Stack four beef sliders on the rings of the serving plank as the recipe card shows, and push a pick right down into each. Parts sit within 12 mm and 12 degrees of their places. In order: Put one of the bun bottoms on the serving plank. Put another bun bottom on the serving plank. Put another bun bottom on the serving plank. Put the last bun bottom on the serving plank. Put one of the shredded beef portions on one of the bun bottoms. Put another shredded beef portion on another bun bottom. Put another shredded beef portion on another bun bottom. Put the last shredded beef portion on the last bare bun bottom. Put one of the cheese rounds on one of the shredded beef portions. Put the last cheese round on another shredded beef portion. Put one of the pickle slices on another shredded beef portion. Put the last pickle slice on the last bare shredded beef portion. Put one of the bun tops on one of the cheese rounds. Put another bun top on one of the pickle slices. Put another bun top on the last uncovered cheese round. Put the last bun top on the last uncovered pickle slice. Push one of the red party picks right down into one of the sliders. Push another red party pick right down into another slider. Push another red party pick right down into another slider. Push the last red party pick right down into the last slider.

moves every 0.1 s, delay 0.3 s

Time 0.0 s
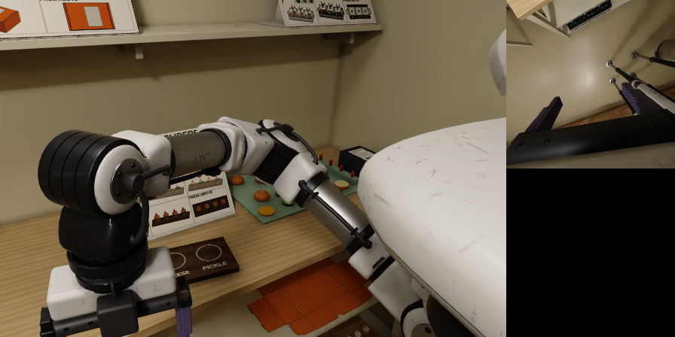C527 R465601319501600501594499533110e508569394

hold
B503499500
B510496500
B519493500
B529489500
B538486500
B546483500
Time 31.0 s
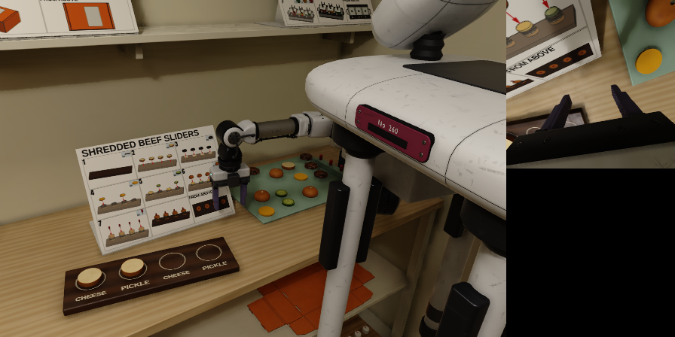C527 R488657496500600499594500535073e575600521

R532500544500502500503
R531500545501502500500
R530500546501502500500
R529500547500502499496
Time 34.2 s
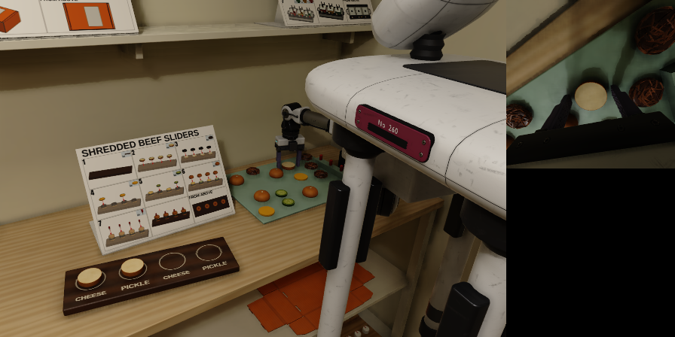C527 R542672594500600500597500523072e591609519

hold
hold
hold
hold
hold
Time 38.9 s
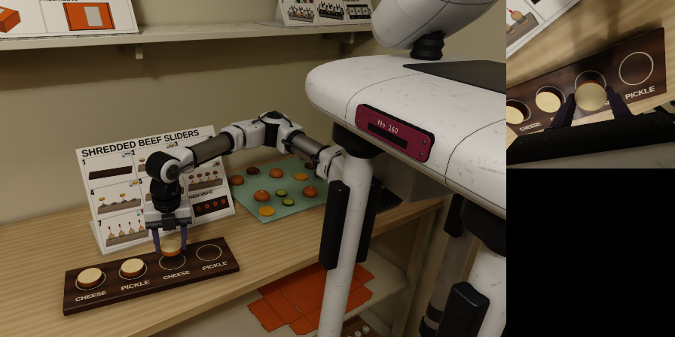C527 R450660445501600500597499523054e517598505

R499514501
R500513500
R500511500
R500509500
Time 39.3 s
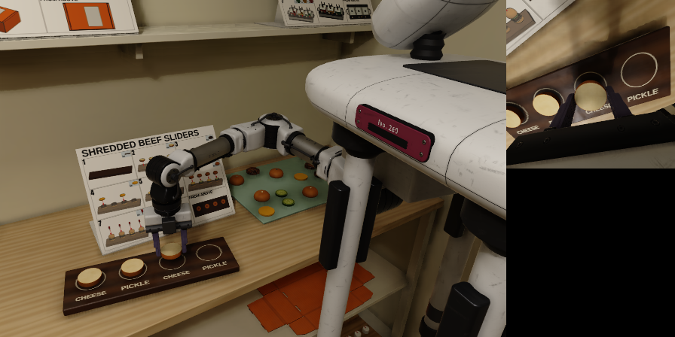C527 R450663445501600500597499523054e517599505

R500506500
R500503500500500500514
R500502500
hold
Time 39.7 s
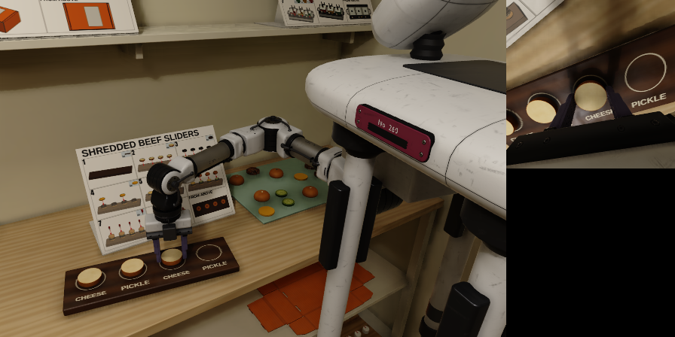C527 R450668445501600500597499523054e517602505

hold
hold
hold
R500491500
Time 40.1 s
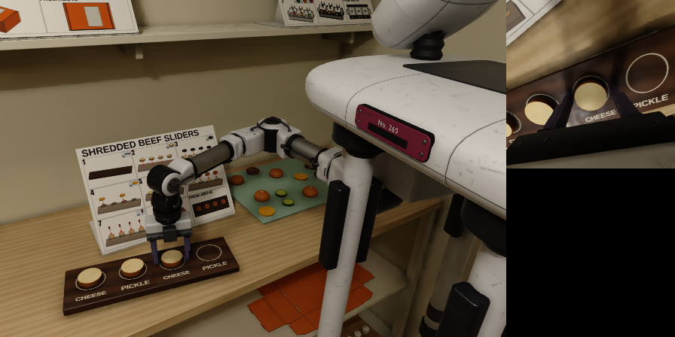C527 R450669445501600500597499523068e517602505

R502482501
R506477504
R511477508
R517480513
R523483518500501500500
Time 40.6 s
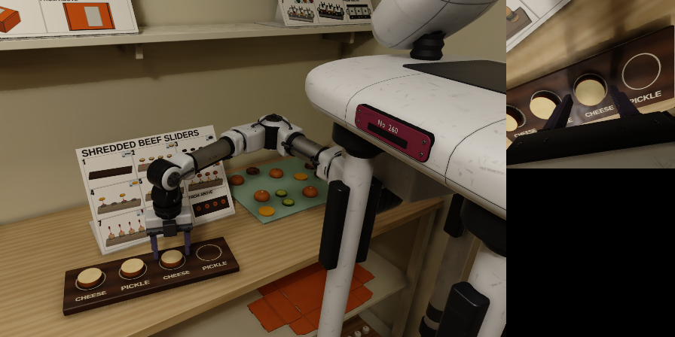C527 R451664445500600500597500523068e517600505

R529487523500502500500
R535491526500502500500
R539494529500503500500
R542497532500504499504e552503516
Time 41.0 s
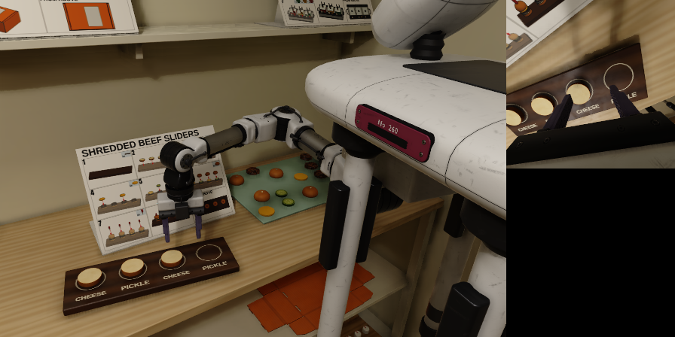C527 R459655452500600500598500522068e526595510

R543499533500504499500
R543500532500504500500
R543501532500505500500
R543500532500505499500
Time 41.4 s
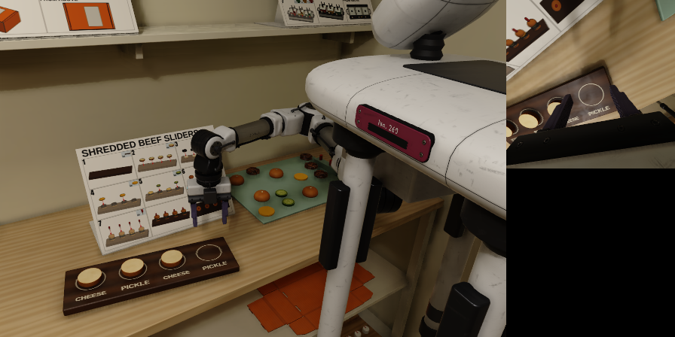C527 R476653465500600500598500517068e546595518

R543500533500504499500
R543500533500504499500
R543500532500505499503
R543500532500505499500
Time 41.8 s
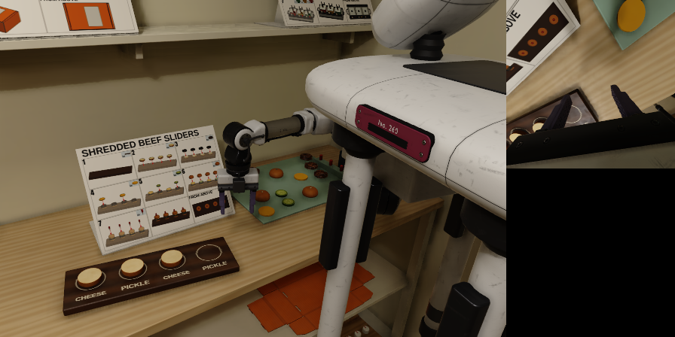C527 R495653480500600500599500511072e572596521

R543500532500504500500
R543500533501504500500
R544500533501505499495
R544500533500505499496
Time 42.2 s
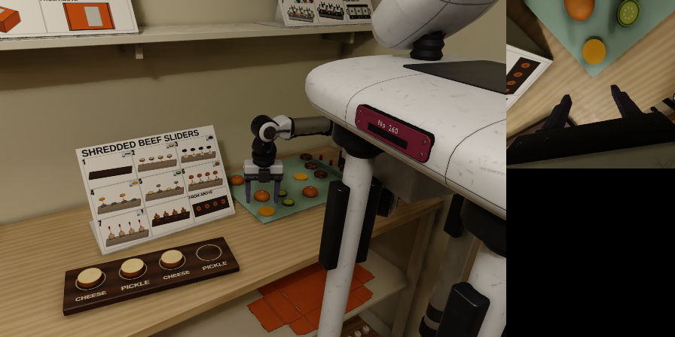C527 R513653495500600499600500504072e598598516

R543500533500505500500
R543500532500505500506
R543500532501504499500e528506475
R543500532501504499500
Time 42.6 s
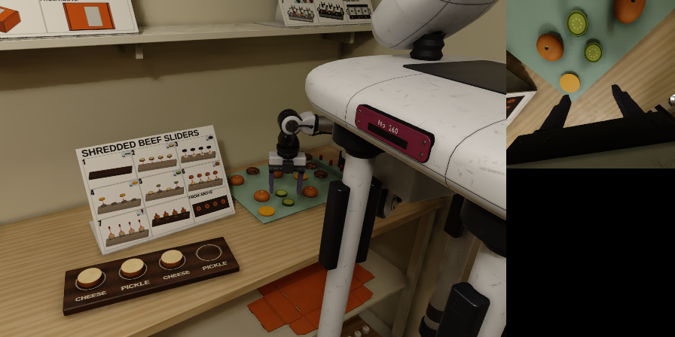C527 R532653510500600499600500497075e620600506

R543500532500505500500
R543500533500505500500
R543500533501504499500
R543500532501504499500
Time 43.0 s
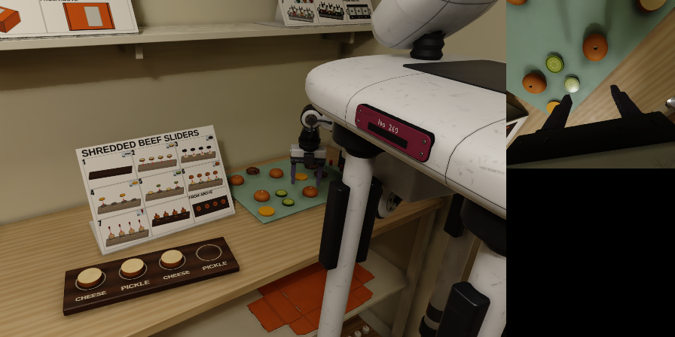C527 R550653524500600500599500490071e634602495

R544501532500504500500
R543503532500504500504
R541505530500503499500
R537507527501502499500
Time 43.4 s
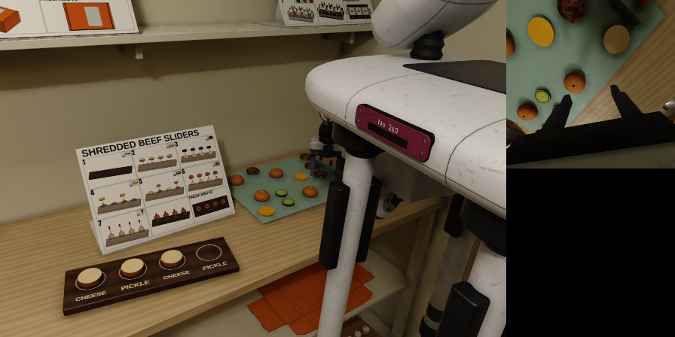C527 R569653539500600500599500483071e641603486

R526510520
R515512512
R506508506
hold
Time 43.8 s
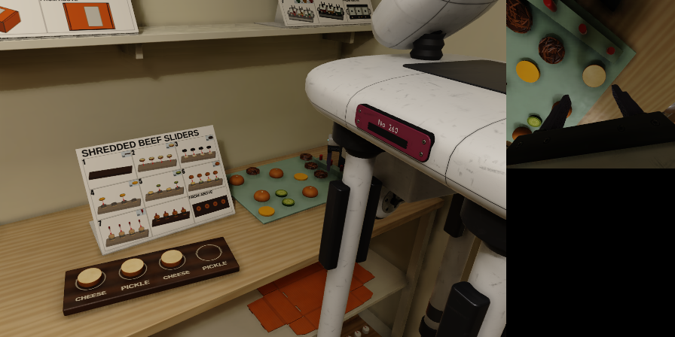C527 R586656552500600500598500479075e643604483

R500500500
R500500500500500500503
R500501500
R499508498
R498517497
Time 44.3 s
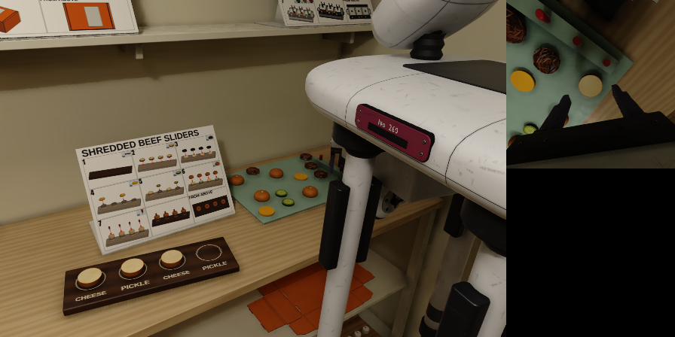C527 R588658554500600500598500480075e643606483

R498523498500500500503e501515498
R499523499500500500494
R500519500
R500514500
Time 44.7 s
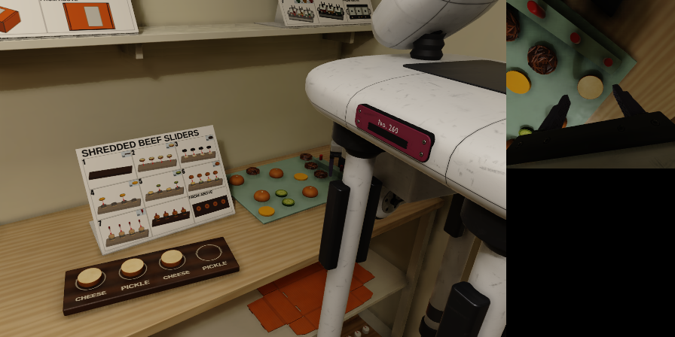C527 R588663554500600500598500480078e644608483

R500508500500500500504
R500505500
hold
hold
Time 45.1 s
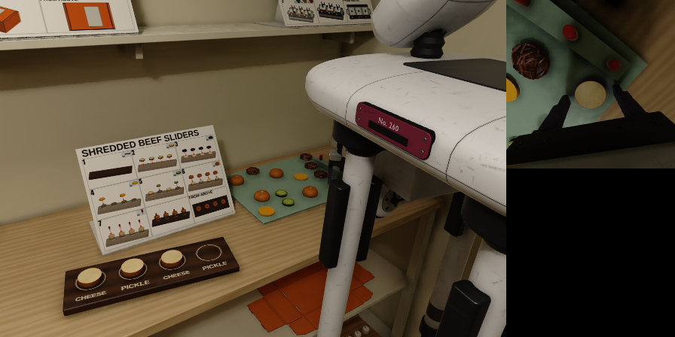C527 R587671553500600500598500480076e643612483

R500500500500500500479
hold
hold
hold
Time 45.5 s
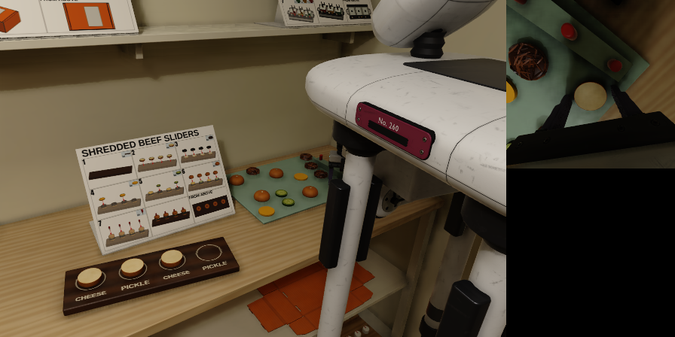C527 R588672553500600500598500480065e643613483

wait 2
R500494500
R499486500
R497478497
R493474495
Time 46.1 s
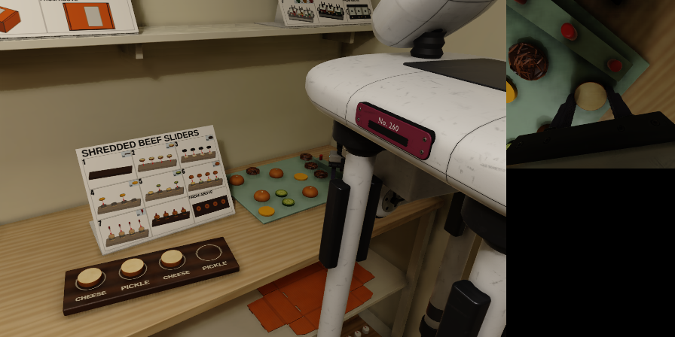C527 R588672553500600500598500480054e643613483

R489475491
R484478487
R479482483
R475485480500499500500
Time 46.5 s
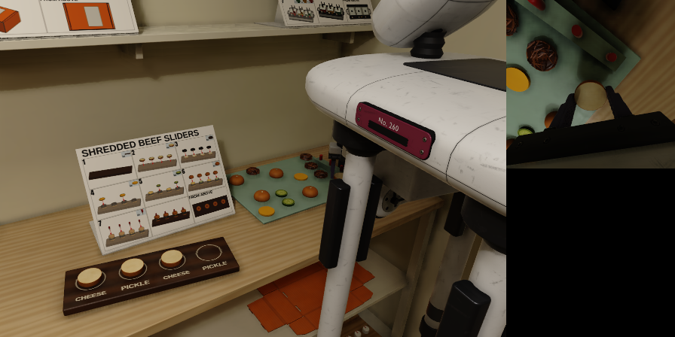C527 R585662552500600500598500480054e644609483

R470489475499498500500
R466493472499497500500e495498507
R462496469500497500500e494501509
R460498467500497501500
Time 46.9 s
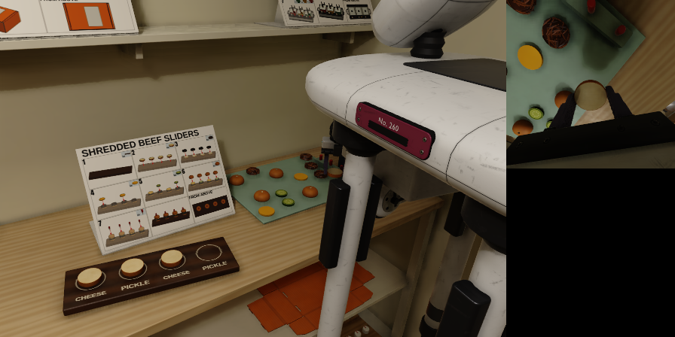C527 R576654543501600500598499480054e643604483

R458499466499497501500
R458501466499497500500
R459501466500496500500
R459500466500496501500
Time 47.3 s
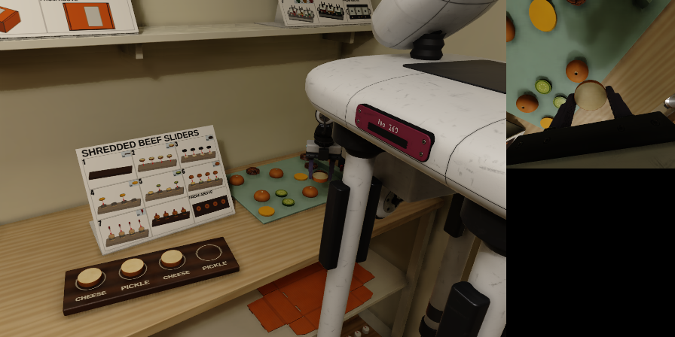C527 R560653529500600500599500485054e640603487

R459499466499497501500
R459500466499497500500
R459501466500497500500
R459500466500497501500
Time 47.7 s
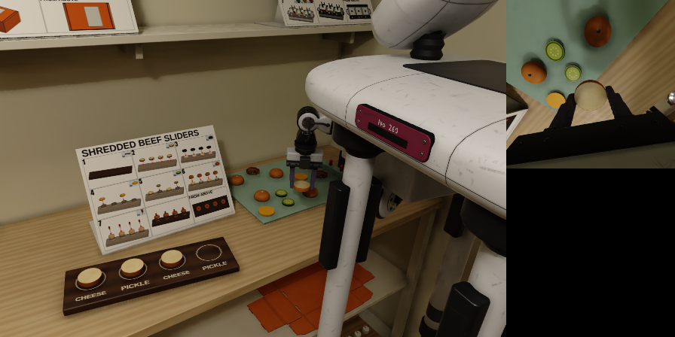C527 R542653514500600500600500490054e632602496

R458500466499496501500
R458500466499496500500
R459500466499497500500
R459500466500497501500e445498520
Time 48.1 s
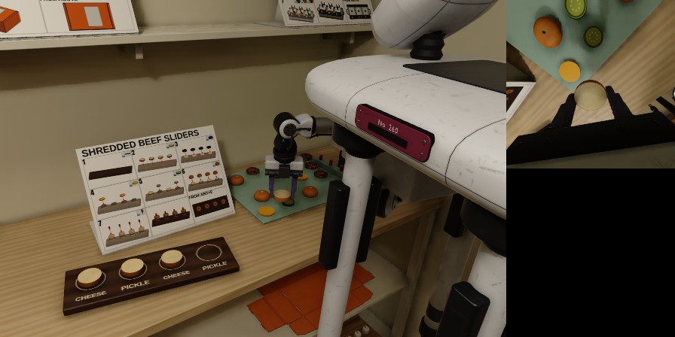C527 R524653498500600500600500495054e616599508

R459500466500497501500
R459500466500497500500
R459500466499497500500
R459501466499496501500
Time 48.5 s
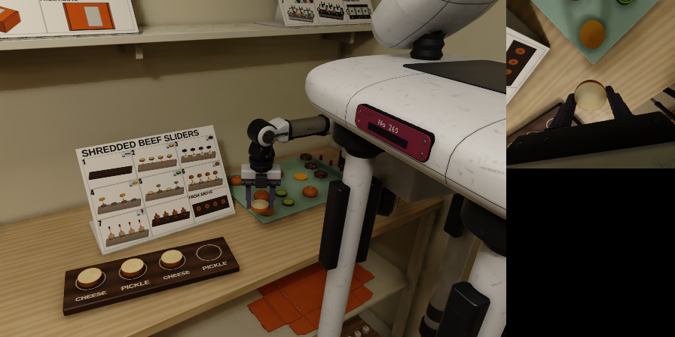C527 R507653483501600500600499500054e593596518

R459502467500497501500
R460504468500498501500
R465508471500498500500
R471511475
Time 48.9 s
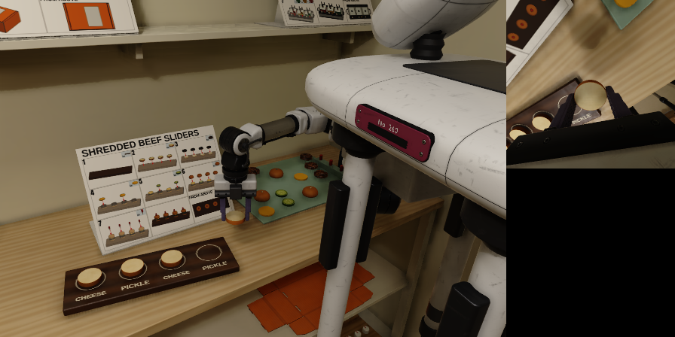C527 R489653467501600500600499505054e566594521

R481513483
R489514491
R495509497
hold
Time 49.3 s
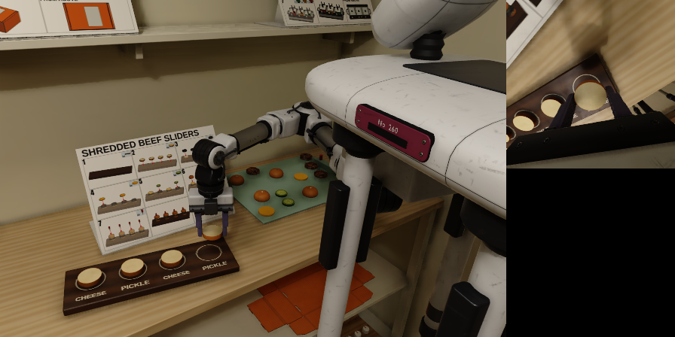C527 R475657455501600500600499507054e543594517

hold
R501506500
R501512499
R501514499
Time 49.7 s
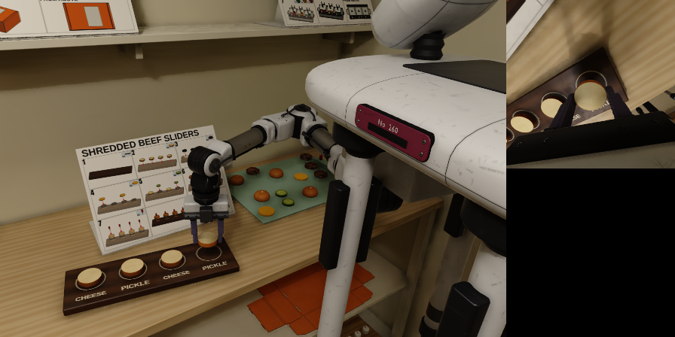C527 R473660454501600500600499507054e539596515

R500513499
R500510500
R500508500
R500505500
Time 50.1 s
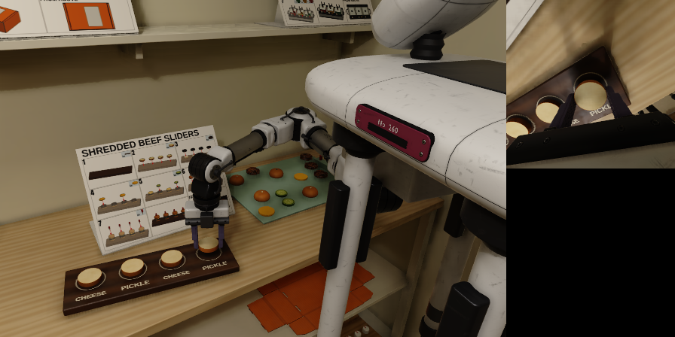C527 R474665453501600500600499507054e538598516

R500503500500500500514
R500502500
hold
hold
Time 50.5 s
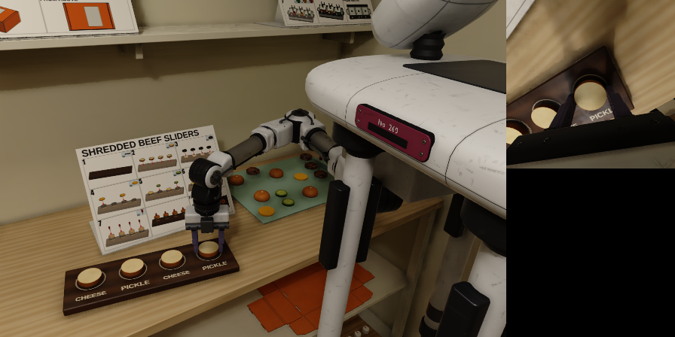C527 R474668453501600500600499507054e538599516

hold
hold
hold
hold
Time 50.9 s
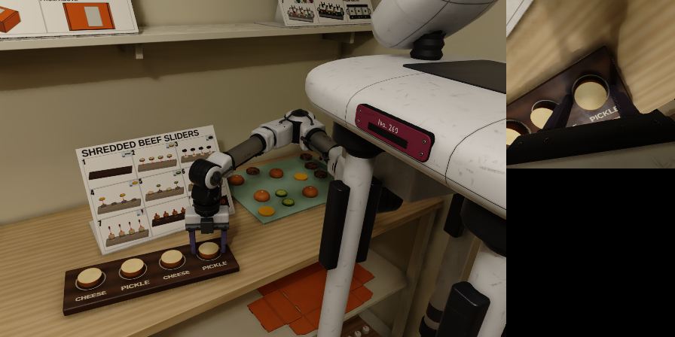C527 R474668453501600500600499507068e538600516

R501492501
R502483503
R506480509
R512482517500499500500e523494506
R518486527e534497508
R524489535500498500500e545499509
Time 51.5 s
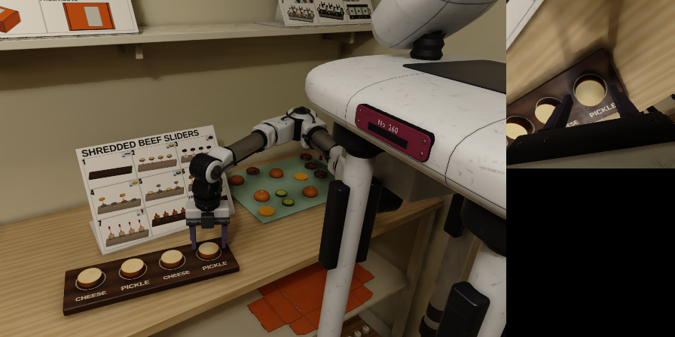C527 R474664454501600500600499507068e539598516

R528493541500497500500
R530496544500496500500
R530498546500495500500
R529500547500494500500
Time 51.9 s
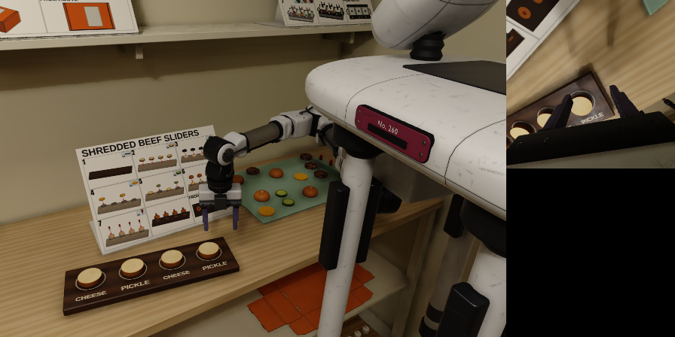C527 R483658467500600500600500509068e553596519

R527501547501495499500
R525500547501495499500
R522500549501495500500
R520500550500495500505
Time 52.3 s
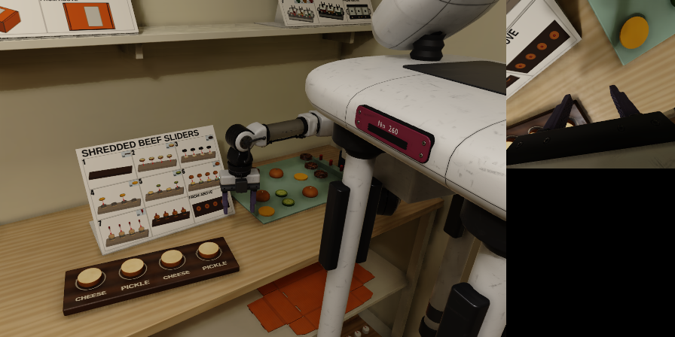C527 R495657488500600499598500517068e577597521

R517500550500495500500
R514500550501495500500
R512500551501495500496
R509500552501495499500
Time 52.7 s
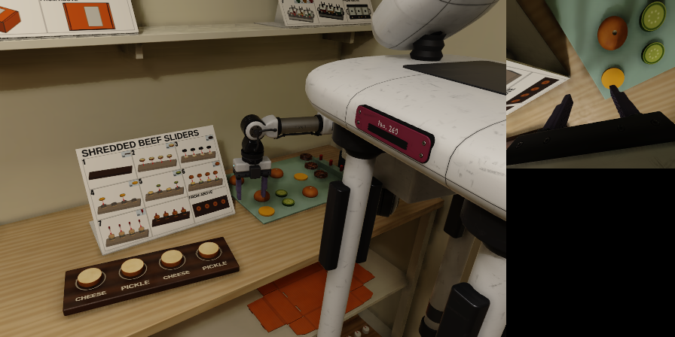C527 R504657510500600499597500525070e593599518

R506500553501495499500
R503500554501494500500
R501500554500494500500
R499500554500495500500
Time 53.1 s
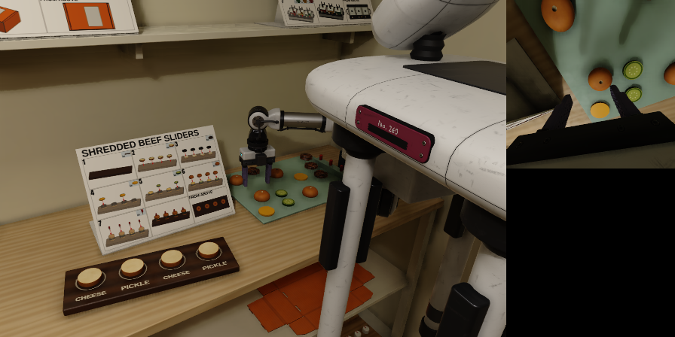C527 R508657532501600499595500532069e597600517

R497501555501495500500
R496503555501495500504
R496505552501496500500
R496507547501497500500
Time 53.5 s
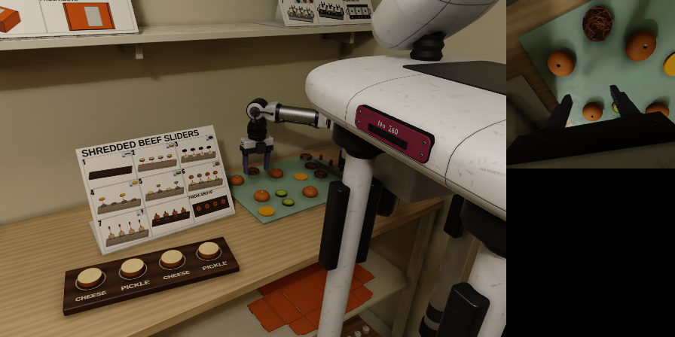C527 R508657556500600499592500540069e591601519

R496510535
R497511521502499500497
R498507510
hold
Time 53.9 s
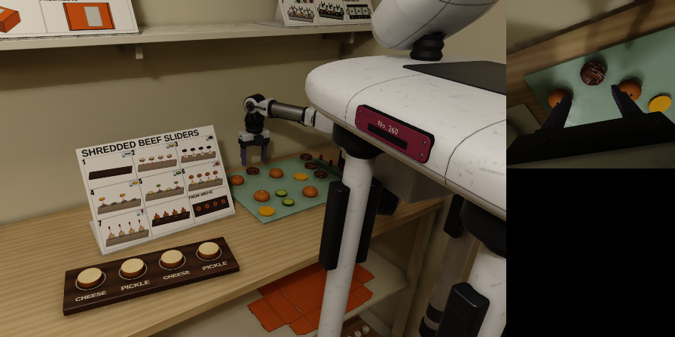C527 R506660578501600498589500545073e577602521

R499500500
hold
hold
hold
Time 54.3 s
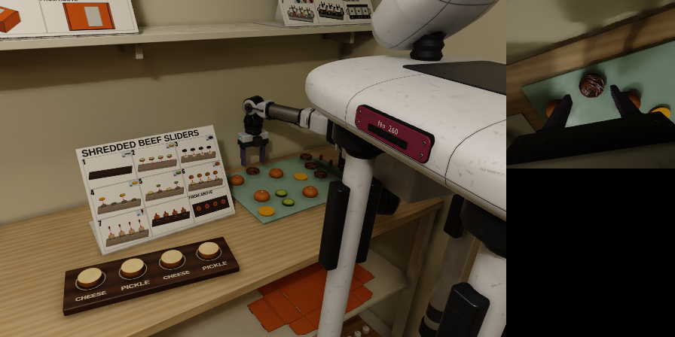C527 R505662582501600500589500546070e572604521

R500507500
R501514501
R502517501
R501515501
R500512500
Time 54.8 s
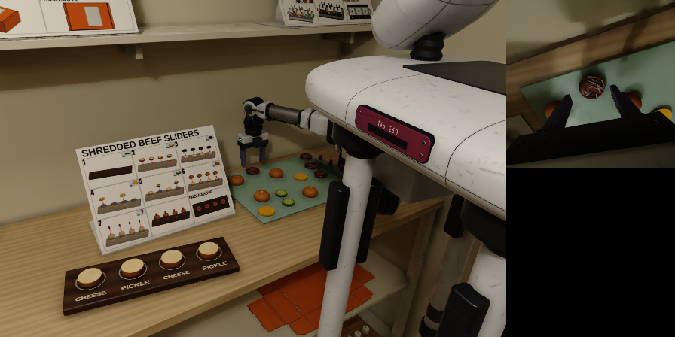C527 R505664582501600500589499546070e572604521

R500509500
R500506500
R500504500
hold
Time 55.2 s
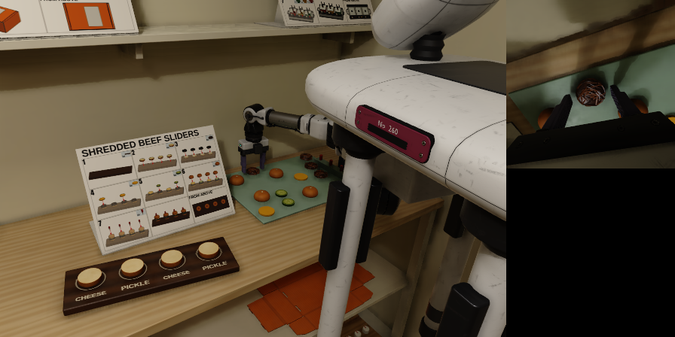C527 R506670582500600500589500546070e573608521

hold
R500500500500500500479
hold
hold
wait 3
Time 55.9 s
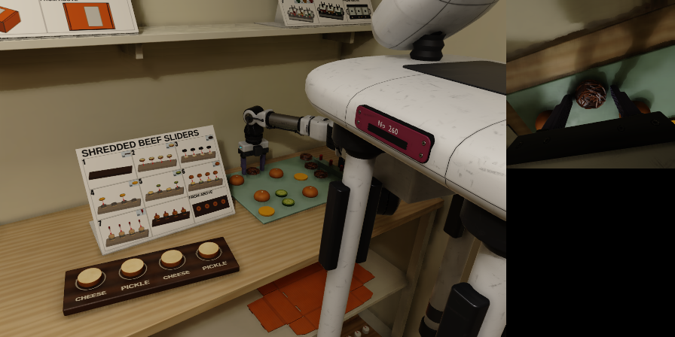C527 R506672582501600500589499546070e573609521

hold
hold
R500493500
R500485500
R501477497
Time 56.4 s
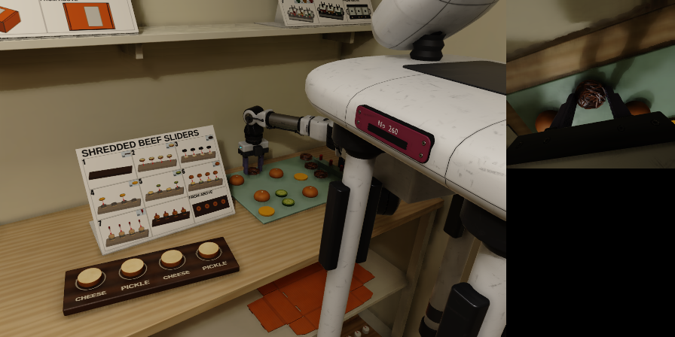C527 R506672582501600500589499546053e573609521

R501472492
R501472486
R501475480
R502480474
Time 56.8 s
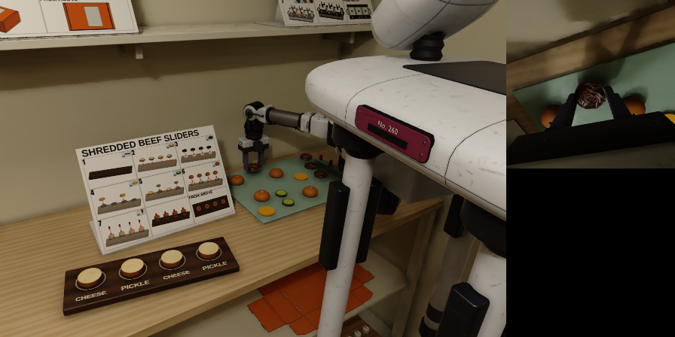C527 R506666581501600500589499546053e573606521

R502484468
R503488462e525498495
R503491457e524500495
R502495455e523498494
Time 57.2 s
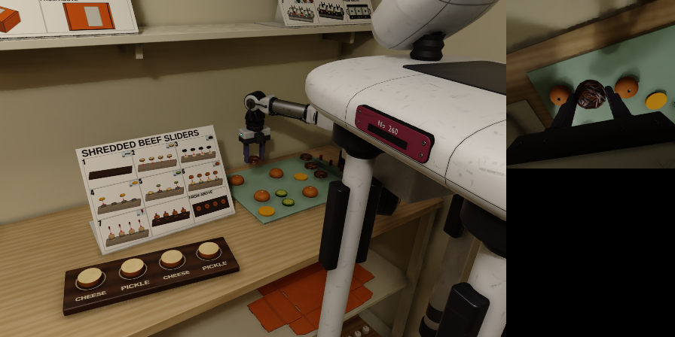C527 R507655573501600501589499546053e580600521

R502498456e520497494
R500500460
R497501463
R493500463
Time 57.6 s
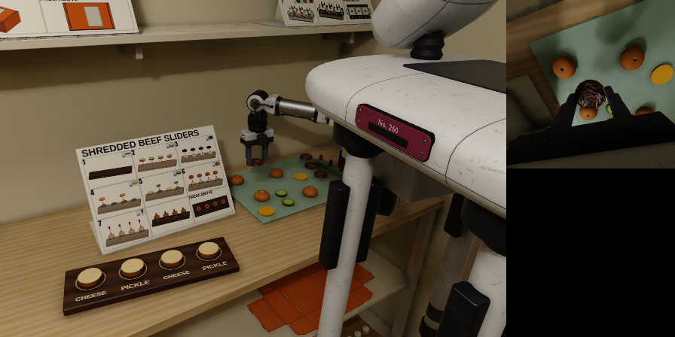C527 R508651555500600501589499546053e591598519

R490500463
R488500463499500501500
R485500462
R482500462499500500500
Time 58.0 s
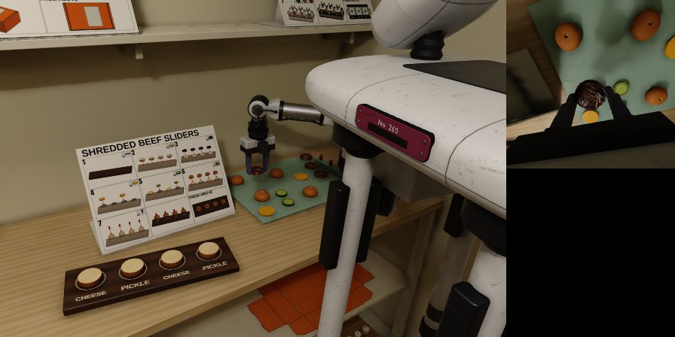C527 R508651538501600501589499546053e595597517

R479500462
R476500461
R474500460
R471500460
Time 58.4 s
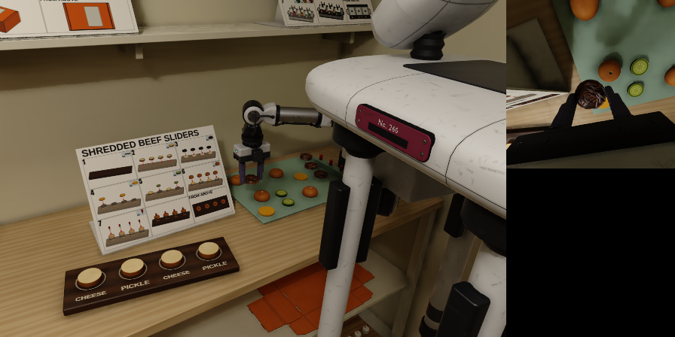C527 R502651521500600500589500546053e592596518

R468500461
R466500461
R464500461
R462500461
